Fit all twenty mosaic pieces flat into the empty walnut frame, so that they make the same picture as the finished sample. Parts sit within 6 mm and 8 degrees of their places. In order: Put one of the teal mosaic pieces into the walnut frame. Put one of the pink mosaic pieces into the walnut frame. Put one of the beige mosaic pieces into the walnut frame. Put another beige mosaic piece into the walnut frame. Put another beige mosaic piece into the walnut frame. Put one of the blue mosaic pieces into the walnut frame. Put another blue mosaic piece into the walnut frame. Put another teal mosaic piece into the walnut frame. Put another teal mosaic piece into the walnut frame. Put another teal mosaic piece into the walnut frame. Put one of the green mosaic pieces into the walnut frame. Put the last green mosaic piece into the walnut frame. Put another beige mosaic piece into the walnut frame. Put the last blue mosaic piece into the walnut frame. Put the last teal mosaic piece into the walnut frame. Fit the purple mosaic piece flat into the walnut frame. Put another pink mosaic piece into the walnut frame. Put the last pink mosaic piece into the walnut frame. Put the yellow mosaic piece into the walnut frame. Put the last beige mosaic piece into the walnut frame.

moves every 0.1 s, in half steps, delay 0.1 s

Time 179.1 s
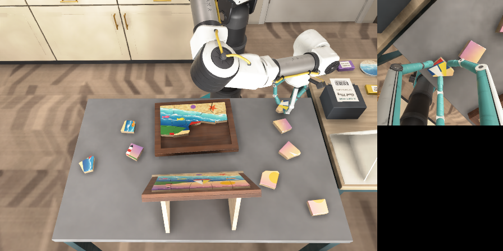C556 R589721423500600501407500463039t500475699i523513699m478513699e514627381

R469450492500480500500
R450452489500470500500
R437464485500460500500
R430478484500456500500
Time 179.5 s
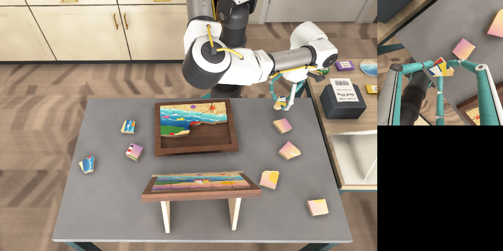C556 R582713421500600500414500449039t500475699i523513699m478513699e506621378

R430490484500456500500
R429496482500456500500i493497499
R430498481500456503500
R430498481500454503500
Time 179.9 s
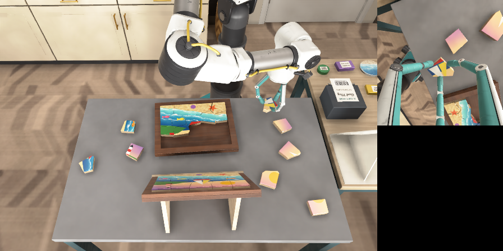C556 R569712417500600500431500427039t500475699i522513699m477513699e492617378

R429498482500454503500
R429498482500454500500e414472515
R429498482500456500500
R427498481500456500500
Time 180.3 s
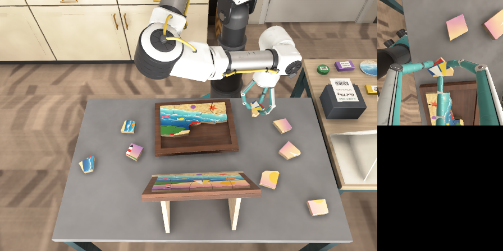C556 R557712413500600500454500411038t500475699i522513699m477513699e478613380

R427498481500456500500
R429496482500454500500
R427496484499454501500
R429498482500456503500
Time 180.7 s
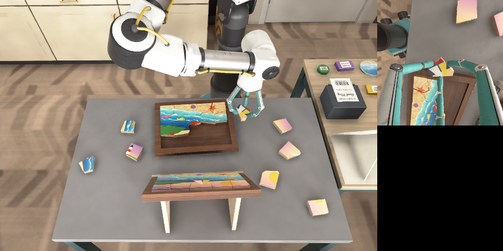C556 R544712409500600500480500402038t500475699i522513699m477513699e463609386

R429498482500456503500
R429498482500456500500
R429498482500454500500
R429498482500454500500
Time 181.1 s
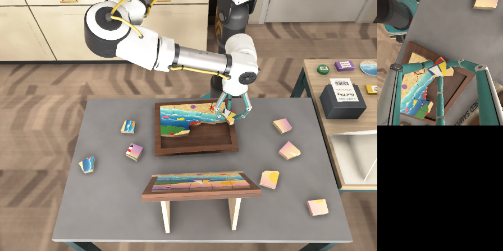C556 R531712405500600500507500400038t500475699i522513699m477513699e449606394

R429498482500454500500
R429498482499456501500
R429500482499456501500
R432504482499456501500
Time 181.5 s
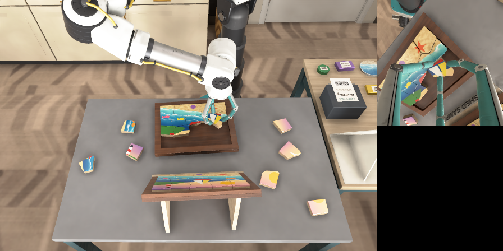C556 R517712401500600500537500407038t500475699i522513699m477513699e437604404

R436514483500458500500
R440520485500462500500
R452520487500470500500
R466514492499478501500
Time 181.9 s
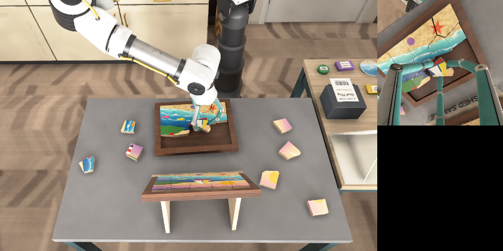C556 R507715398500600500555500417038t500475699i522513699m477513699e429603412

R482508496499486501500
Ri493497498m508497498
hold
hold
